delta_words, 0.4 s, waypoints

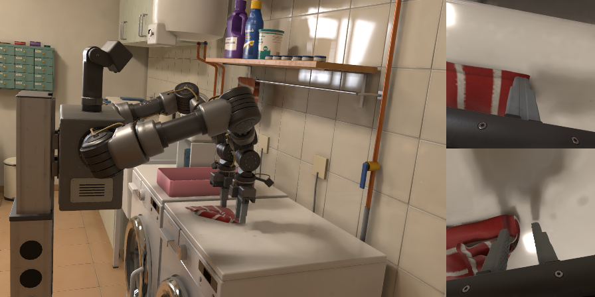R 100 493 1419, -2 100 6, 31 7 -95, 32. L 44 510 1607, 0 100 -1, 95 0 32, 0. Base. Camera 1375, 2 18 98, 100 -8 0

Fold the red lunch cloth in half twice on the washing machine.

R up 5 tipnear 1 cw 2 L away 1 B500500500
